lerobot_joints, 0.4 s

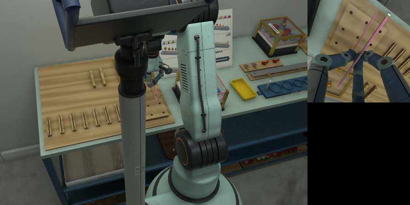R joints 0 18 114 -1 45 -89, 405 -3 169, -8 -1 -100, 0 100 -1, 0, tips 0 -13 145, 6 1 147, -5 1 147. Torso joints 272. Base. Camera -389 317 1030, 60 -26 -75, -32 -94 7
{"j1.pos": 0.0, "j2.pos": 17.7, "j3.pos": 113.5, "j4.pos": -0.9, "j5.pos": 45.1, "j6.pos": -89.2, "grip.pos": 0, "thumb_x.pos": 0.0, "thumb_y.pos": -13.1, "thumb_z.pos": 145.4, "index_x.pos": 5.5, "index_y.pos": 1.4, "index_z.pos": 146.7, "middle_x.pos": -5.3, "middle_y.pos": 1.3, "middle_z.pos": 146.8, "t1.pos": 271.7, "forward.pos": 0.0, "left.pos": 0.0, "turn_left.pos": 0.0}

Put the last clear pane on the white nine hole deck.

{"j1.pos": 8.7, "j2.pos": 16.6, "j3.pos": 111.9, "j4.pos": 1.7, "j5.pos": 48.7, "j6.pos": -99.8, "grip.pos": 1, "thumb_x.pos": 0.0, "thumb_y.pos": -5.0, "thumb_z.pos": 141.2, "index_x.pos": -8.5, "index_y.pos": -4.6, "index_z.pos": 137.8, "middle_x.pos": 8.7, "middle_y.pos": -4.7, "middle_z.pos": 137.8, "t1.pos": 271.7, "forward.pos": 0.0, "left.pos": -0.1, "turn_left.pos": 0.0}
